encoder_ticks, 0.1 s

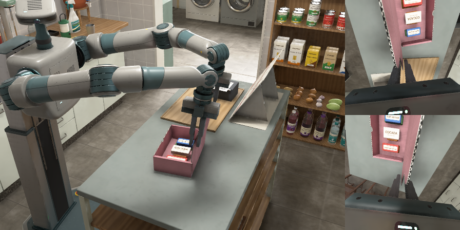R joints 109 8 -120 48 -63 93 -58, 759 -146 200, -9 -16 -98, 100 2 -10, 16. L joints 103 12 -100 51 -79 102 -52, 752 151 199, -10 16 -98, -100 -1 9, 13. Torso joints 714. Base. Camera 1033 -1204 992, -28 81 -52, 95 31 -1
3292,2135,685,2595,1336,3110,1391,16,3218,2181,905,2629,1146,3204,1461,13,714,0,0,2048

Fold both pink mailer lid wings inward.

3290,2134,684,2592,1336,3111,1389,0,3218,2180,905,2627,1146,3205,1460,0,714,0,0,2048
